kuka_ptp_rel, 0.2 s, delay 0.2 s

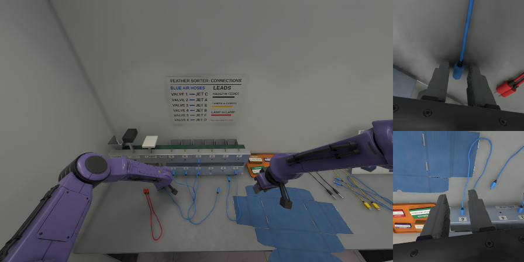R joints 158 12 -3 129 -16 -23 7, 427 -275 243, 17 3 -99, -18 98 0, 30. L joints 94 16 34 79 -89 -51 131, 569 213 16, 28 25 -93, -66 75 0, 29. Torso joints 838. Base. Head 0 38. Camera 137 0 787, 79 0 -62, 0 -100 0

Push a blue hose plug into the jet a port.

L: PTP_REL {A1 -0.01, A2 0.09, A3 -0.07, A4 0.07, A5 -0.15, A6 0.13, A7 0.02}
L: GRIP(0.4)
